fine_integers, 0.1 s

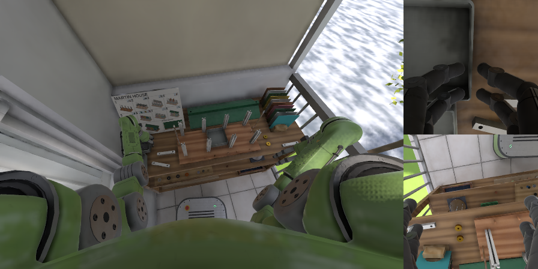R 294 -440 264, 0 0 -100, 0 100 0, 126, tips 18 -74 147, 18 74 147, -18 74 147, -18 -74 147. L 514 336 51, 0 -6 -100, 14 -99 6, 14, tips 18 15 147, 18 -15 146, -18 -15 146, -18 15 146. Base. Camera 99 -4 870, 50 -3 -86, -5 -100 0
29449,-43981,26364,-5,-31406,-15,12610,1842,-7382,14668,1842,7363,14674,-1842,7363,14674,-1842,-7363,14674,51406,33587,5075,30737,2176,3,1444,1841,1505,14679,1842,-1539,14632,-1842,-1525,14639,-1842,1527,14611,0,0,0

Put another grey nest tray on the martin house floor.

29520,-43936,26359,-3,-31410,-12,12610,1842,-7381,14669,1842,7362,14675,-1842,7362,14675,-1842,-7362,14675,51400,33488,3601,30720,2193,11,1449,1841,1503,14683,1842,-1548,14628,-1842,-1533,14635,-1842,1534,14607,0,0,0
